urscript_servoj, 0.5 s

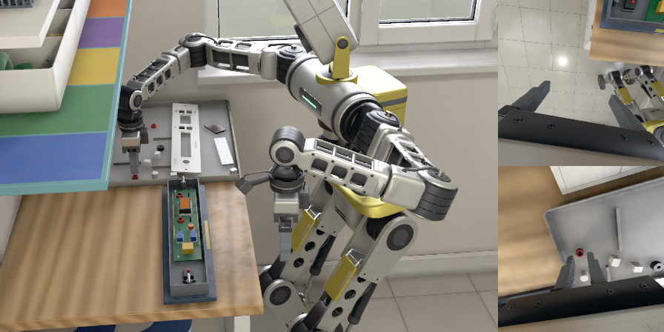R joints 91 49 -99 85 92 -82 55, 501 -280 42, 0 0 -100, -32 -95 1, 24. L joints 112 80 -91 111 -79 108 -172, 358 380 199, 0 0 -100, -42 -91 0, 110. Torso joints 355. Base. Camera 894 1469 1075, -33 -80 -51, -92 39 -1
servoj([1.5946, 0.8509, -1.7301, 1.4914, 1.5977, -1.4373, 0.9595]) # right
rq_move(199) # right
servoj([1.9547, 1.3888, -1.5892, 1.9303, -1.3707, 1.8818, -3.0064]) # left
rq_move(0) # left
set_torso([0.355])
set_base([0.000, 0.000, 0.0000])

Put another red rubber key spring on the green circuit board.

servoj([1.5833, 0.8478, -1.7317, 1.4881, 1.5909, -1.4263, 0.9583]) # right
set_base([0.000, 0.000, 0.0005])
